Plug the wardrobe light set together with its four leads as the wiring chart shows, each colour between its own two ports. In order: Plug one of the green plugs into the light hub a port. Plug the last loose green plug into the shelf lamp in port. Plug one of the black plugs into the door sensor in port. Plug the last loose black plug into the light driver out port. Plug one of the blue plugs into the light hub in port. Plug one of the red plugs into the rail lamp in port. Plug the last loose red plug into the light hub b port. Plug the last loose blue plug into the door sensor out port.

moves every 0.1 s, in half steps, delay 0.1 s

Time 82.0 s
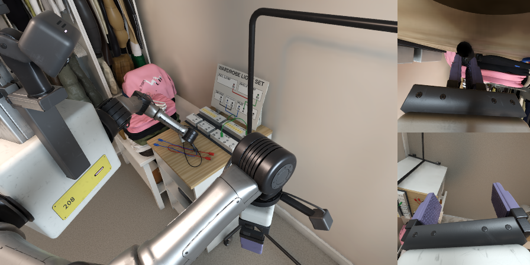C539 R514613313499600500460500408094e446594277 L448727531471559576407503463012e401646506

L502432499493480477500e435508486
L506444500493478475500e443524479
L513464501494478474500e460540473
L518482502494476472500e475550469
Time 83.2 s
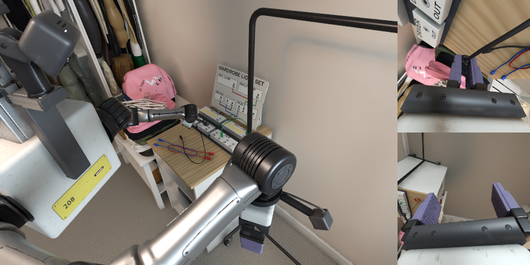C539 R514613313499600500460500408094e446594277 L459709532483584551449537422012e386660495

L525492503492476473500
L525492503494476472500
L525492503494478472500e505514492
L524492501492478473500e505512492
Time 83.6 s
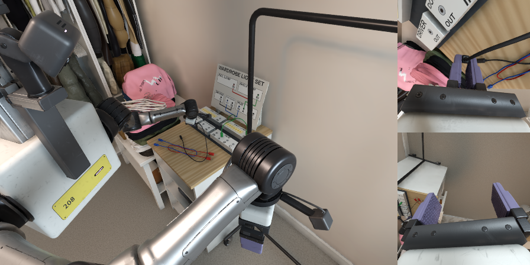C539 R514613313499600500460500408094e446594277 L464707532492590544472540413012e388666491

L525490503491478471500e510518486
L525490503491476471500
L523492504492476473500
L523492504494478472500
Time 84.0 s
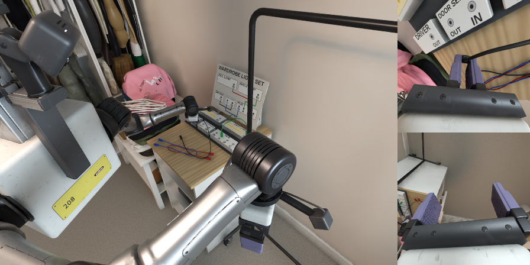C539 R514613313499600500460500408094e446594277 L469705533504593537496538407012e390670489

L525490503494478472500
L525490503492476473500
L525490503492476473500
L525488503493478471500
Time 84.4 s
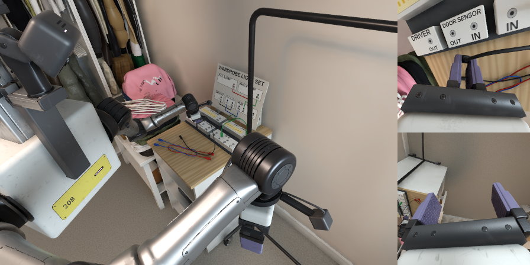C539 R514613313499600500460500408094e446594277 L474703534517593534519531407012e393675484

L525490503493478471500
L523492504492478473500
L524494506492478473500
L523502504492476473500
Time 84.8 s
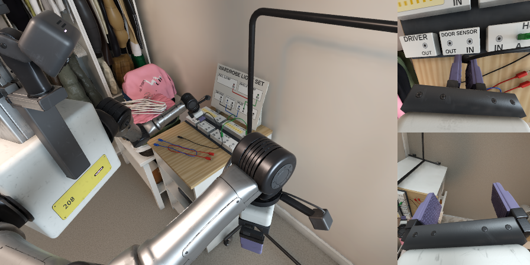C539 R514613313499600500460500408094e446594277 L480701535531589533540519410012e397680479

L521518505492478473500
L520532507494480474500
L514532508495484482500
L508524505498490488500
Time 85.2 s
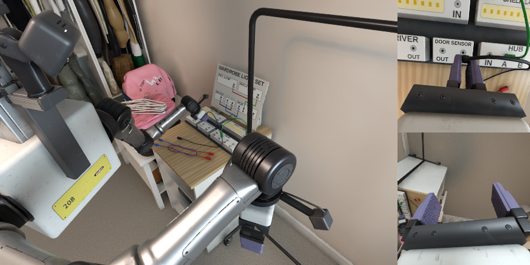C539 R514613313499600500460500408094e446594277 L484705536542584534557504418012e401685472

L504512505
L501504502499498498500
hold
hold
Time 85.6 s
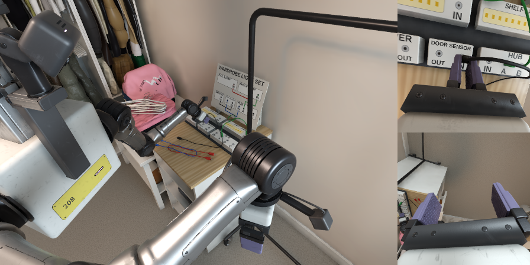C539 R514613313499600500460500408094e446594277 L485708537545582535561500421012e403687470

hold
L498516501
L497534499
L497544497
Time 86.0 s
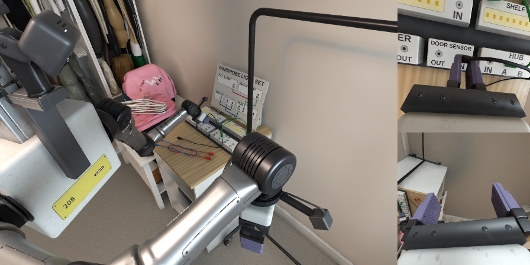C539 R514613313499600500460500408094e446594277 L485710537545582535561500421012e403687470

L497540499
L498528501
L500516500
L503510501
